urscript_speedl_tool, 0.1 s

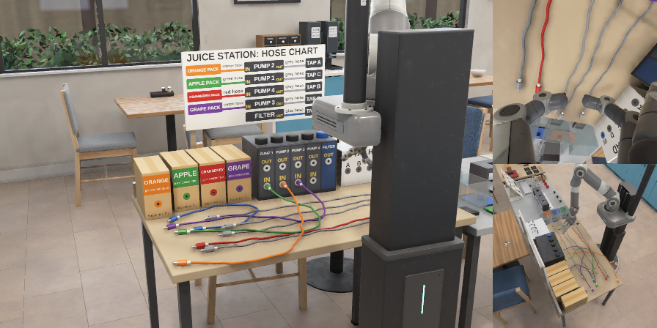R 443 564 1796, 6 98 17, -64 -9 77, 22, tips 0 -24 158, 30 123 159, 0 22 160, -30 124 157. Base. Camera 1508, -1 29 96, 100 2 0

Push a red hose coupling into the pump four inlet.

speedl(in_tool([-0.062, -0.088, 0.029, 0.14, 0.01, 0.64]), a=5)
rq_move(218)
set_thumb([0.000, 0.000, 0.000])
set_index([0.000, 0.000, 0.000])
set_middle([0.000, 0.000, 0.000])
set_ring([0.000, 0.000, 0.000])
set_base([0.000, 0.000, 0.00])
